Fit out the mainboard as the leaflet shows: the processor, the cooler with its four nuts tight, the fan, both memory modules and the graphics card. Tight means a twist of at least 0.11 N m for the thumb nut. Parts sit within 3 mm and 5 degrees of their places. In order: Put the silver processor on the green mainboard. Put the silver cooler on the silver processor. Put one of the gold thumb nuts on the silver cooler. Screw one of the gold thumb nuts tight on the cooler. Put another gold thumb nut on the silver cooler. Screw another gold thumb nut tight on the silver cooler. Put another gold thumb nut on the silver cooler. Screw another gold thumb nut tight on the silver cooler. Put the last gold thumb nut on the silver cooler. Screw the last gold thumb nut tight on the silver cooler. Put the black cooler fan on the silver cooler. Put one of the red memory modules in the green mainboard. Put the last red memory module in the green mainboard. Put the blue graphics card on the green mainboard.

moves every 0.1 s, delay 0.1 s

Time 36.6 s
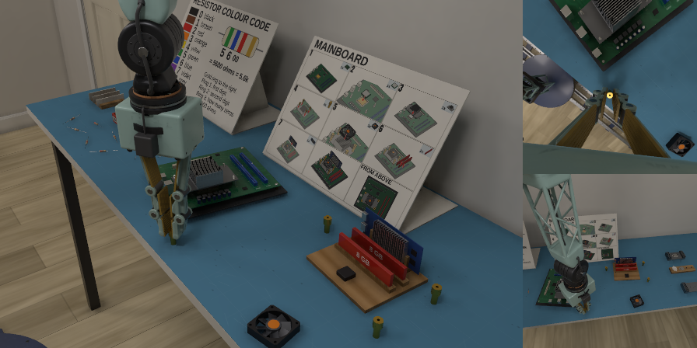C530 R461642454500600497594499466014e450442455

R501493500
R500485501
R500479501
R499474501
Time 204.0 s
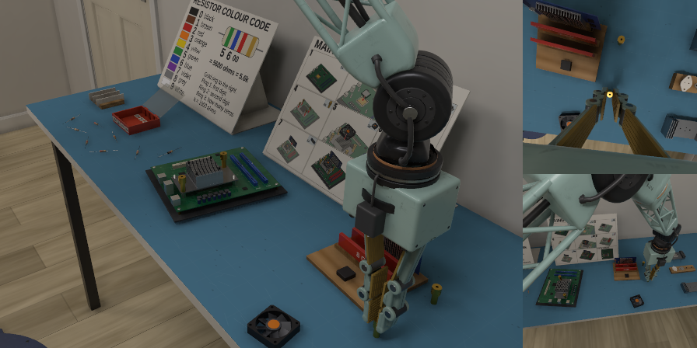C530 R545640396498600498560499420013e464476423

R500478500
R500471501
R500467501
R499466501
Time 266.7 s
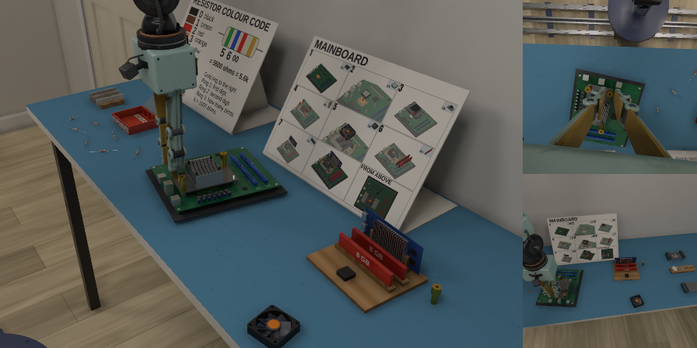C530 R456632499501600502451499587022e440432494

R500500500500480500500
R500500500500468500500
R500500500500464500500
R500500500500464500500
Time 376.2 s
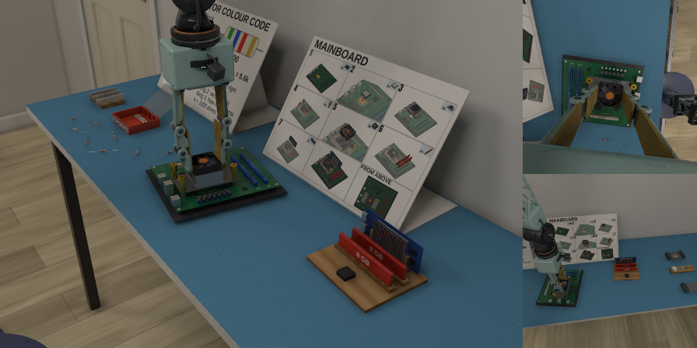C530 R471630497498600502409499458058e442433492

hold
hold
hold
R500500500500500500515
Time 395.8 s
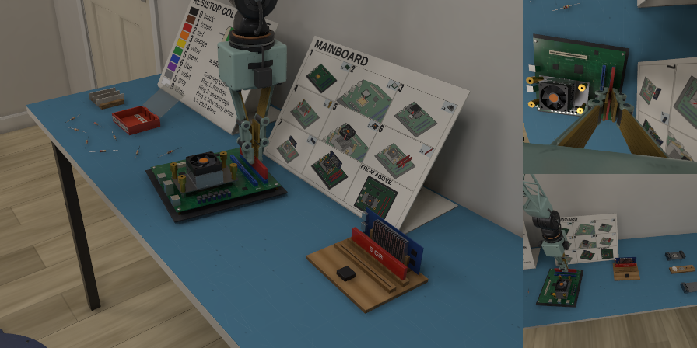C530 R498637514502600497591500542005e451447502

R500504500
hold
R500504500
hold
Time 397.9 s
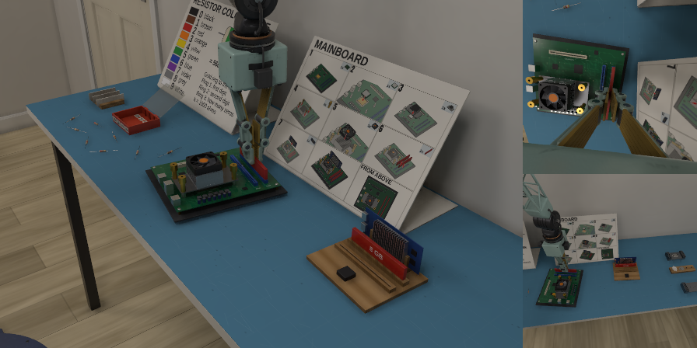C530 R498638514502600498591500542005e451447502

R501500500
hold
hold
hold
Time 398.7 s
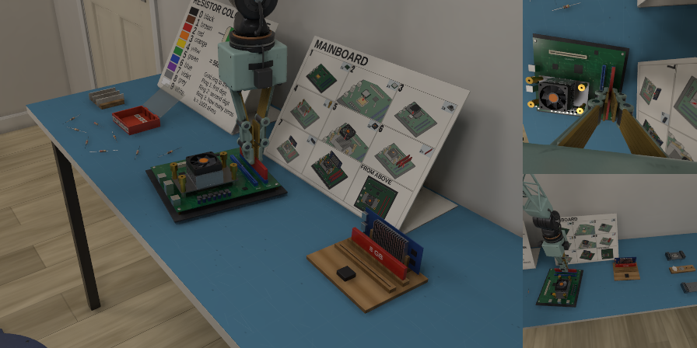C530 R498638514502600498591500542005e451447502

R500498499
hold
hold
hold
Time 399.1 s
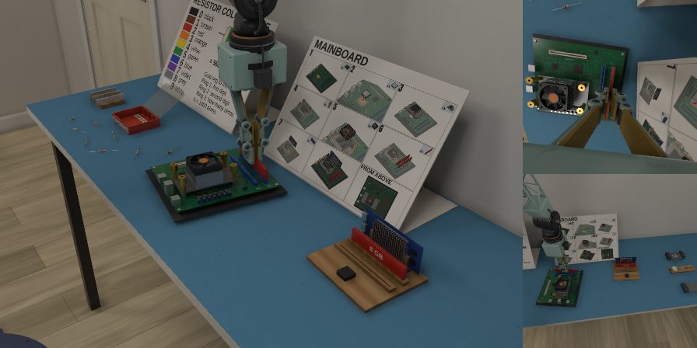C530 R498638514502600498591499542005e451447502

hold
hold
hold
R500500500
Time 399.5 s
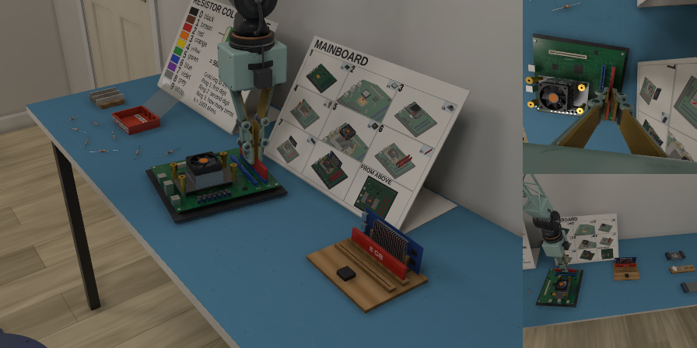C530 R498638514502600498591499542005e451447502

hold
hold
hold
hold
hold
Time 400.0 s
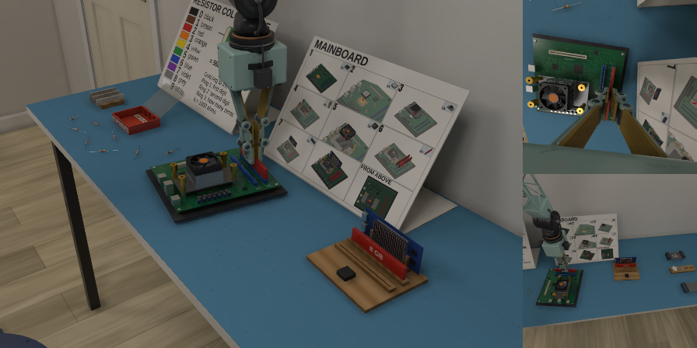C530 R498638514502600498591499542005e451447502

hold
hold
R500500500500500500514
hold
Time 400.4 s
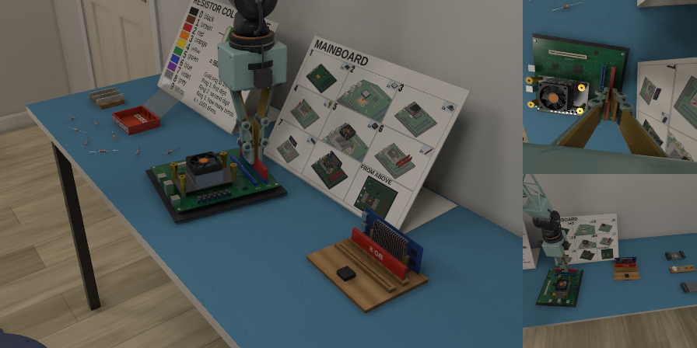C530 R498638514502600498591499542005e451447502

hold
hold
hold
hold
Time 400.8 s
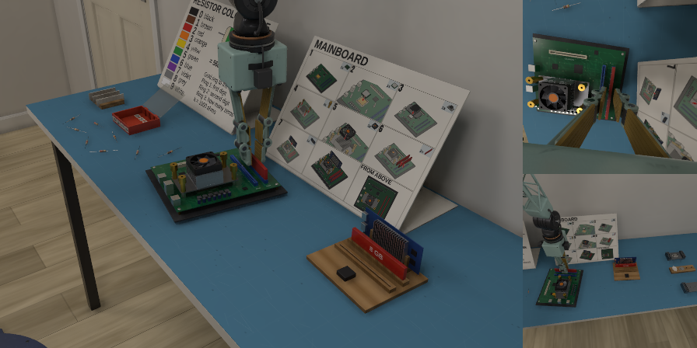C530 R498638514502600498591499542020e451447502

R500499500
R500497500
R500493500
R500489500
R500486500
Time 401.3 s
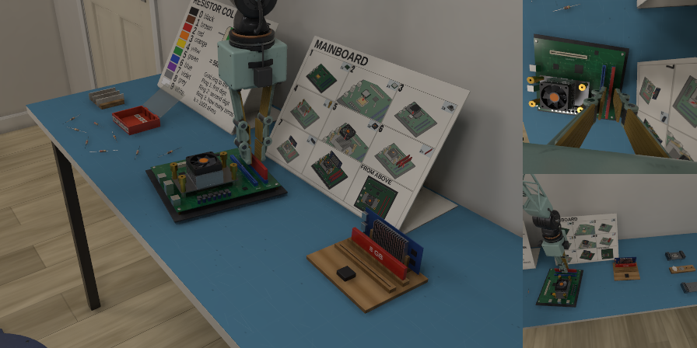C530 R498636514502600498591499542020e450446502

R500483500500501500500
R500481501
R501480500
R502483500
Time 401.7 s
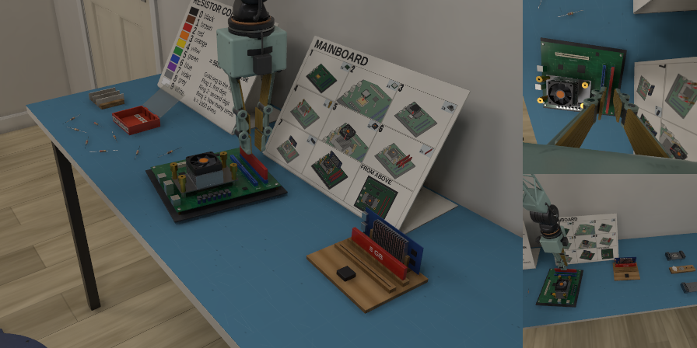C530 R498629514502600498591499541020e446440501

R501491499
hold
hold
hold
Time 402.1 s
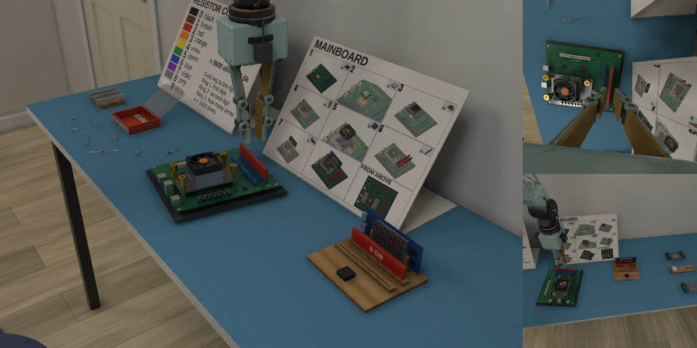C530 R498625513502600498591499542020e444437500

R502499497500501500540
R504498494500503500540
R508495488500507500540
R512494484500510500540
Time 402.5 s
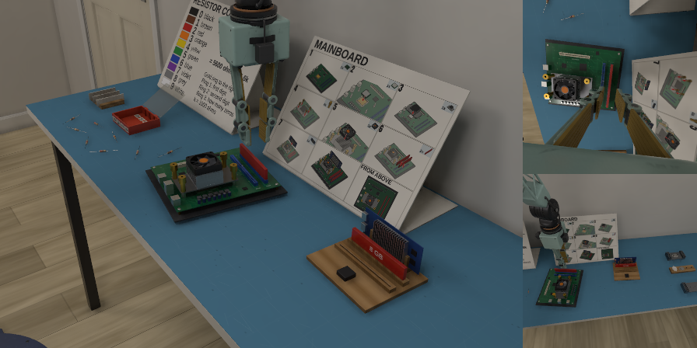C530 R500624512502600498592499539037e444437499

R515493479500513500540
R516494477500515500540
R517495476500515500540
R517496475499515500540
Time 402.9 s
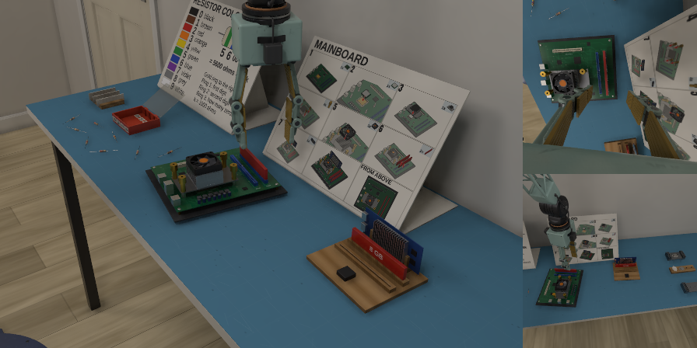C530 R506621503501600498598499520094e445437493

R518498474499515500540
R518499473499516499534
R517500473499516499500
R517500473499516499500
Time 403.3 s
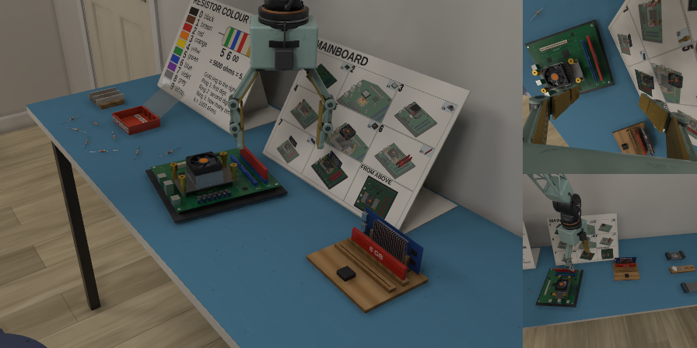C530 R513621492500600497600500497150e448439485

R517500474500515500500
R518501475500515500500
R519502475499515499500
R519502475499515499500
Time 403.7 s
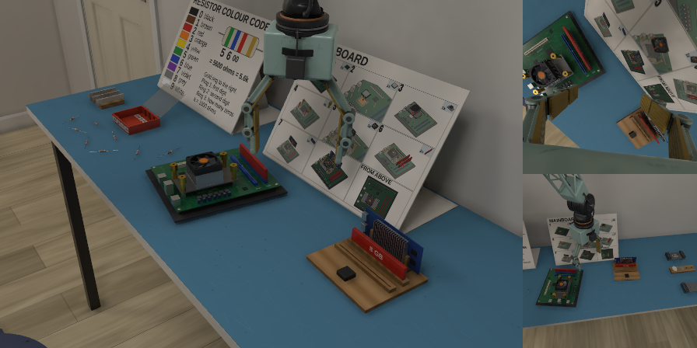C530 R520621481499600498597500475150e451442478

R519501475499515499500
R519500474499516499500
R518501475499516499500
R519501475499515499500
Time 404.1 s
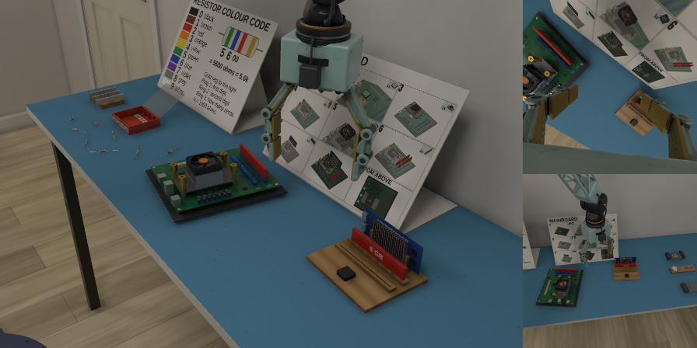C530 R528621470498600497588500453150e454445471

R520501474499515499500
R519501473499516499500
R518501473500516499500
R519501473500515499500
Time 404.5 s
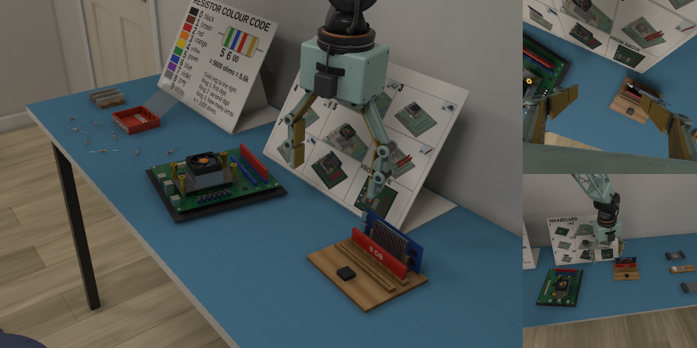C530 R535621459498600497575500434150e457450464

R519500475499515499500
R518501476499515499500
R519502477499514499500
R519503475499512499500
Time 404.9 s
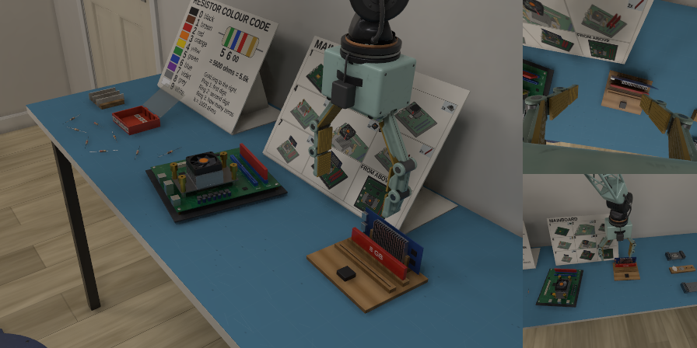C530 R543622449497600498559500419150e460455458

R519505474499507499500
R516508476
R512515482
R507524489
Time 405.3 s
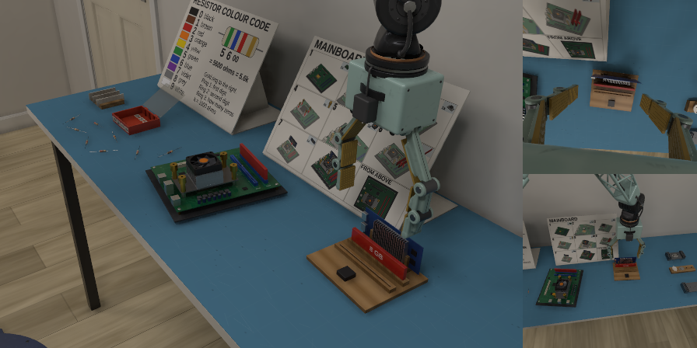C530 R550624438497600498552500414150e463462451

R503527495
R500524498
R500517499
R500511499500500499500
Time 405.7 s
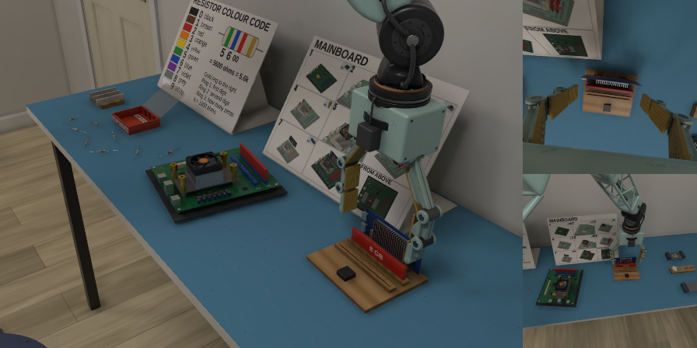C530 R551634436497600498552500414150e467469449

hold
hold
hold
hold
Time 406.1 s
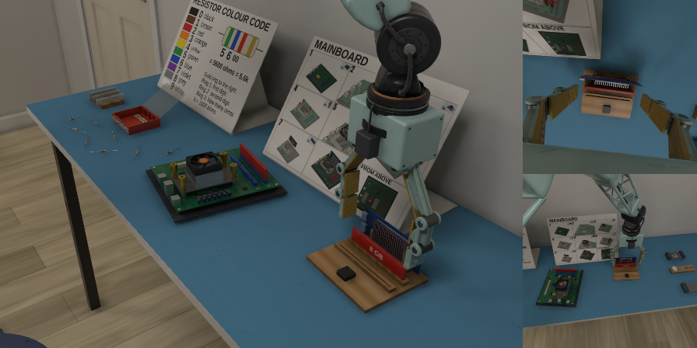C530 R551636436498600498552499414150e468471449

hold
R500501501
R500502501
R500504500
R500505500
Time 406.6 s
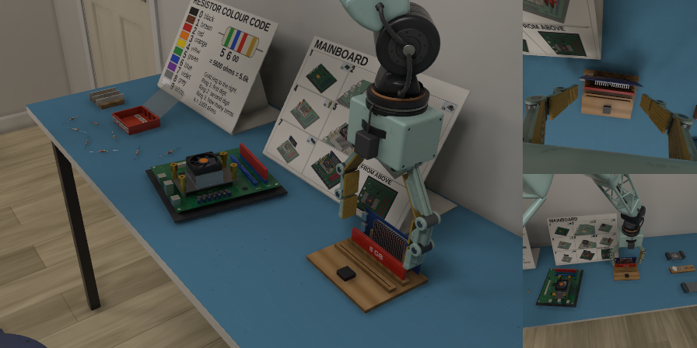C530 R551637436498600498552499414150e468471449

R500506500
R500506501
R500505501
R500505501
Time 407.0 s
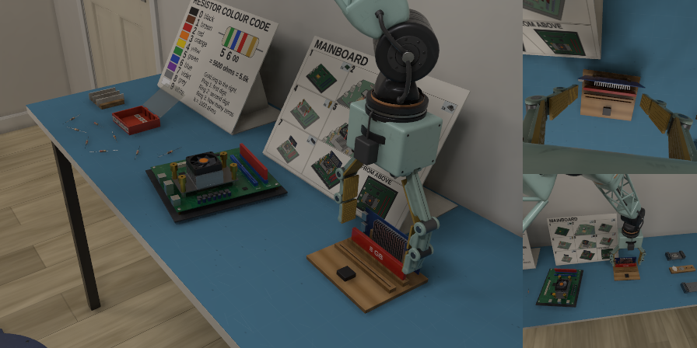C530 R551639436498600498552499414150e468473449

R500506501
R500506500
R500506500
R500505500
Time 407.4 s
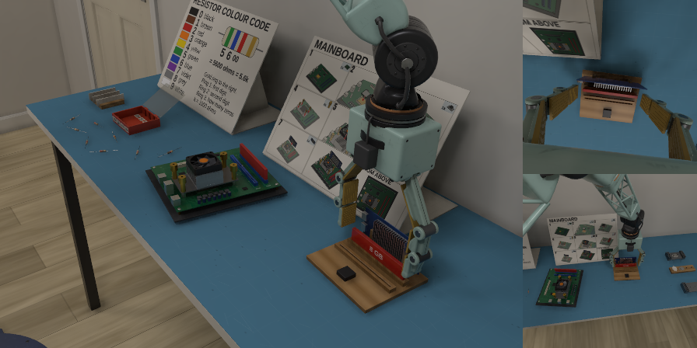C530 R551641436498600498552499414150e469474449

R500506500
R500506500
R500505500
R500503500
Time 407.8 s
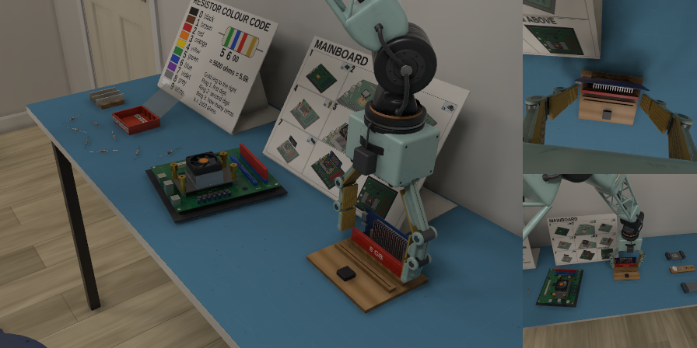C530 R551644436498600498552499414150e470476449

hold
hold
R501500500500500500474
hold
hold
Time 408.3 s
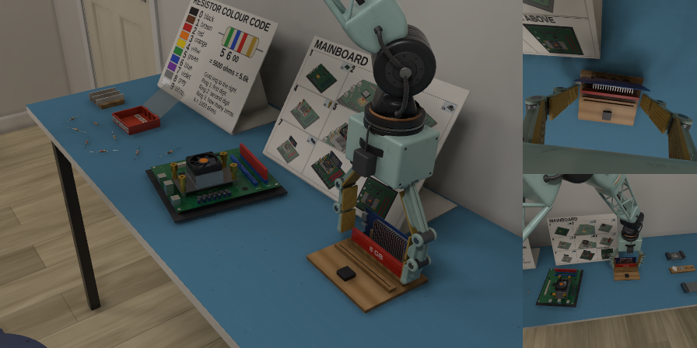C530 R551644436498600498552499414150e470476449

hold
hold
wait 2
R500500499500500500490
hold
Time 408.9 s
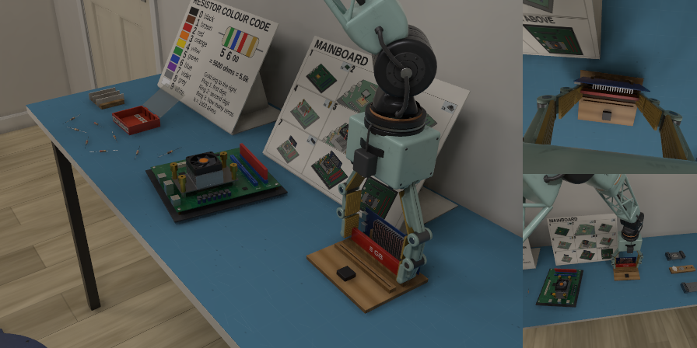C530 R551644436498600498552499414131e470477449

R500500500
hold
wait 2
R500498500
R500496499
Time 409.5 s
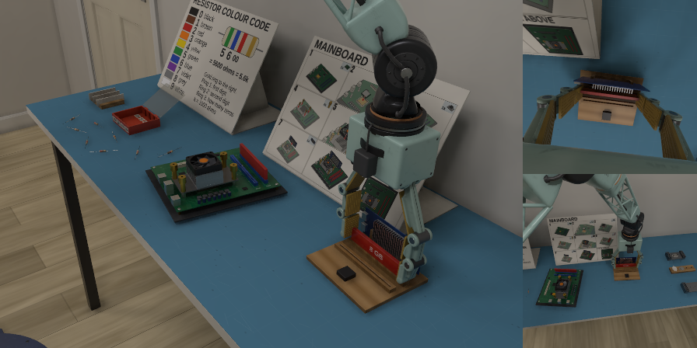C530 R551644436498600498552500414131e470477449

R499491499
R499488500
R499485500
R500483500
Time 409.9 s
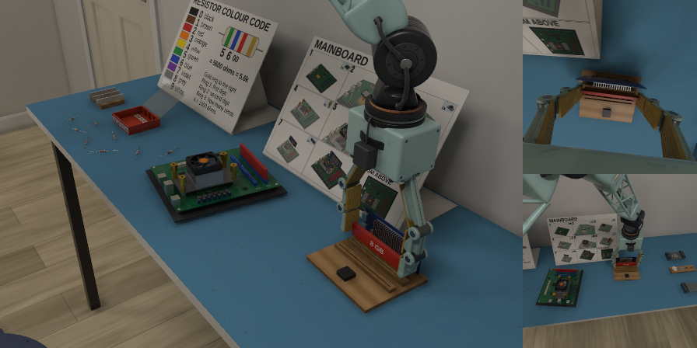C530 R551640436498600498552499414131e469474449

R500481500
R500480501
R500482500
R500483499
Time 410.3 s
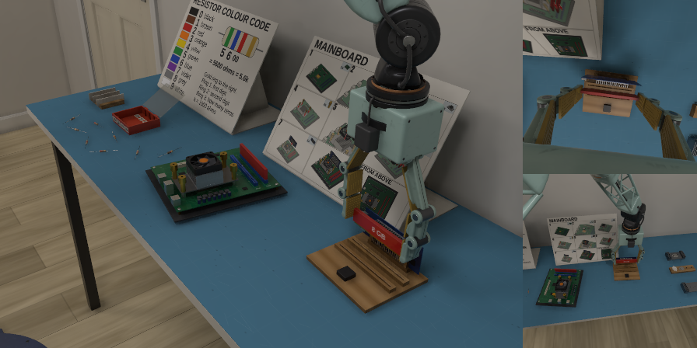C530 R551633436498600498552499414131e467469449

R500483500
R499482501
R498483502500504500500
R497482504500509500500
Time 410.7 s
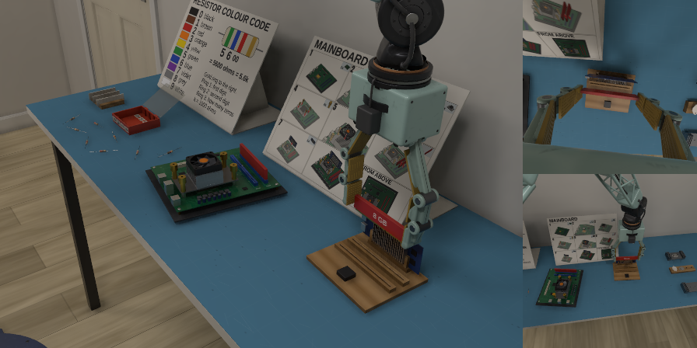C530 R551626436498600498551499414131e464464449

R496484507500515501500
R494487510500518501500
R491492512500520501500
R489494514500520501500
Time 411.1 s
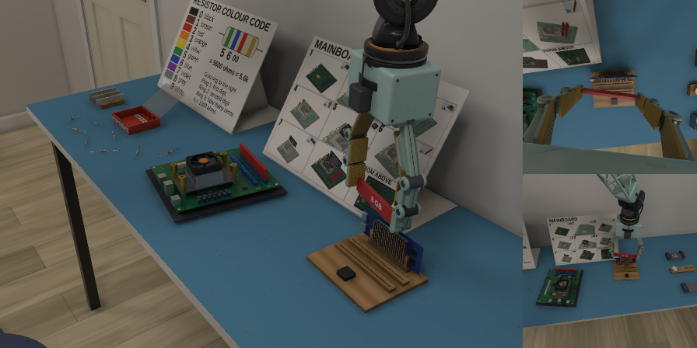C530 R548620440498600498531499405131e461459451

R489497515500520501500
R488500516500520501500
R488500516500520500500
R487499515501520500500
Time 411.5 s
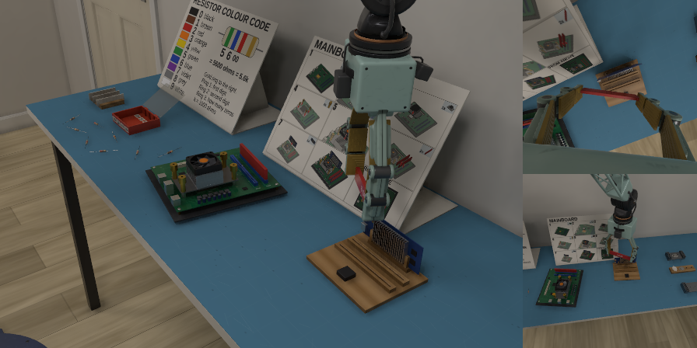C530 R543619446497600499501499400131e459455455

R487499514501520500500
R487501515501520501500
R488501516500520501500
R488500516500520501500
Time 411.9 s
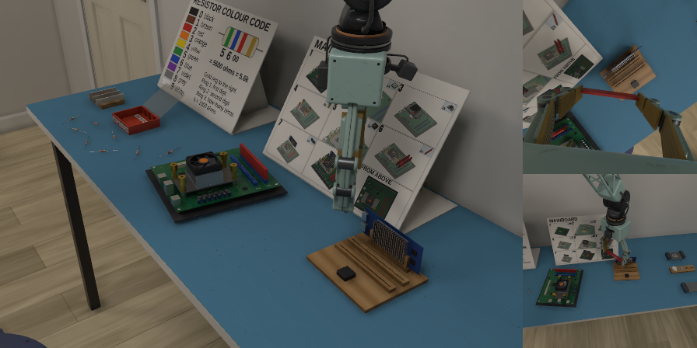C530 R538619452497600500471499404131e457451459

R488498515500520501500
R488498514501520501500
R488499515501520501500
R488500515501520500500
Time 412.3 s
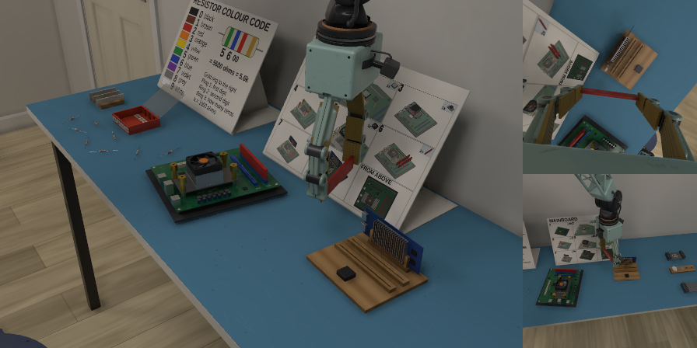C530 R533618459497600501444499417131e455448463

R489500515500520500500
R488500515500520501500
R489500515500520501500
R489501515500520501500
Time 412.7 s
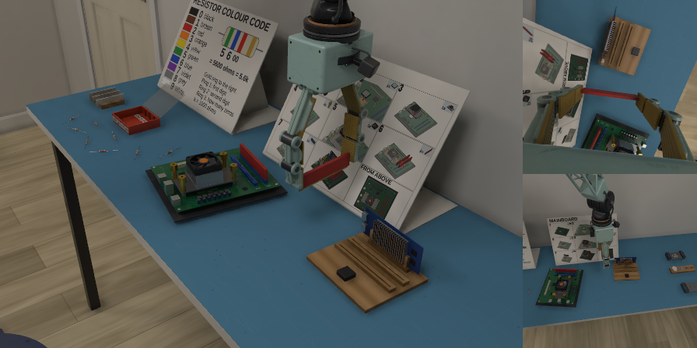C530 R528618466498600502422499437131e453445467

R489501514501519500500
R488501514501519500500
R487500513501520501500
R488499514500520501500
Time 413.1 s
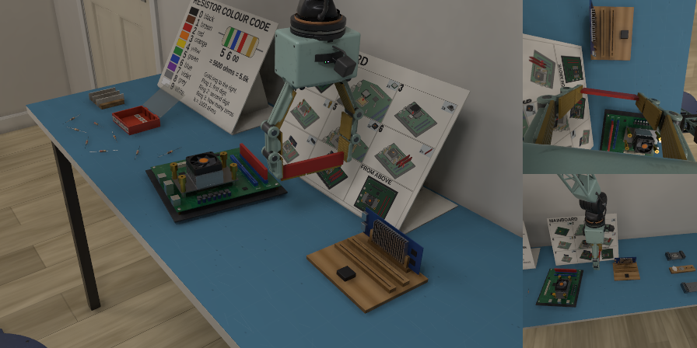C530 R523619472499600503407500462131e452443470

R488499514500520501500
R488499515500520501500
R489499515500520500500
R488500515500520500500
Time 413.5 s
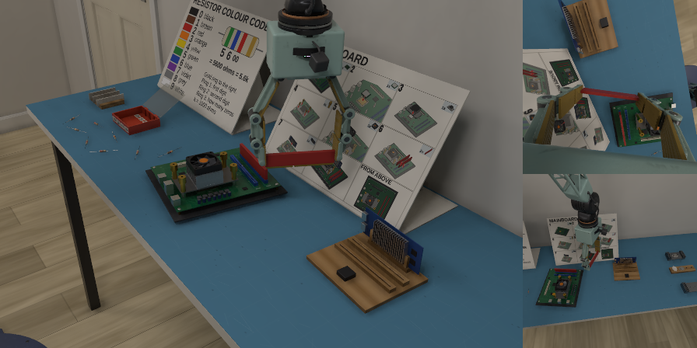C530 R518618478499600503400499492131e450440474

R488500515501520501500
R488500515501520501500
R489500514501520501500
R489500514500520500500
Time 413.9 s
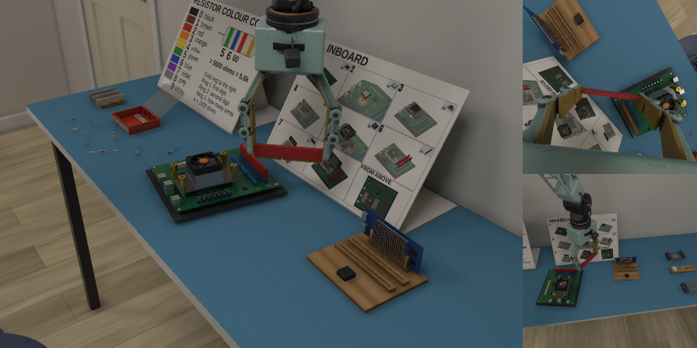C530 R513619485500600503402499522131e448438478

R488500515500520500500
R487500516500520500500
R487499515500520501500
R487500514501520501500
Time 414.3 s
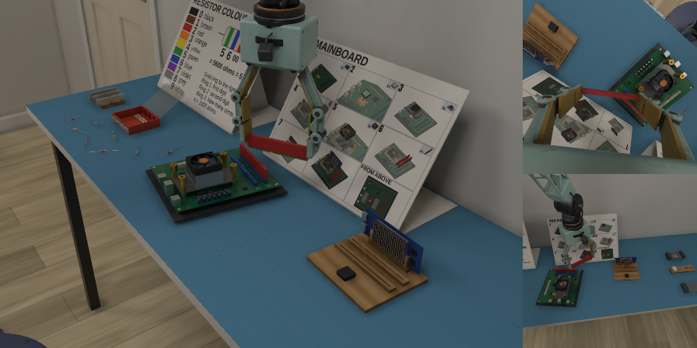C530 R509618491501600503413500550131e446436483

R489501515501520501500
R490501515500520501500
R490500515500520501500
R490498515500520500500
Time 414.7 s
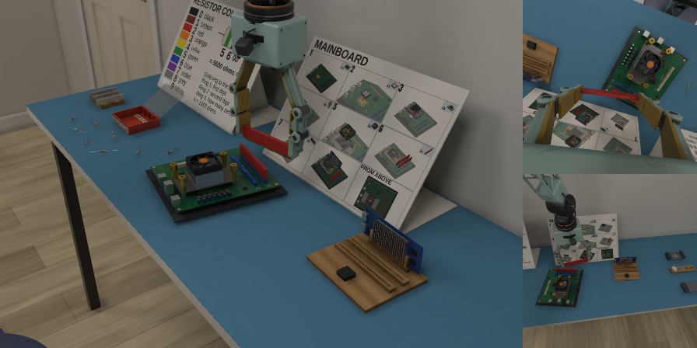C530 R504619497501600503432499573131e444435487

R489498514500520500500
R488500514501518500500
R488501514501512501500
R489500515501507500500
